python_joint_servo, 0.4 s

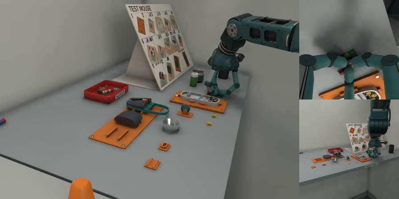R joints 79 8 81 -16 -53 -153, 136 -406 6, 1 1 -100, 17 98 1, 10, tips 0 -13 137, 12 7 137, -12 7 137. Torso joints 814. Base. Camera 633 317 307, -31 -87 -38, -95 30 8
arm.servo_j([1.379, 0.142, 1.417, -0.281, -0.921, -2.676])
arm.gripper.move(0.010)
arm.move_thumb(0.000, -0.013, 0.137)
arm.move_index(0.012, 0.007, 0.137)
arm.move_middle(-0.012, 0.007, 0.137)
torso.move(0.814)
base.move(0.000, 0.000, 0.000)

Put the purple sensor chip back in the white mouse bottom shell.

arm.servo_j([1.379, 0.144, 1.425, -0.278, -0.930, -2.680])
arm.gripper.move(0.000)
arm.move_thumb(0.000, -0.010, 0.134)
arm.move_index(0.007, 0.004, 0.134)
arm.move_middle(-0.007, 0.004, 0.134)
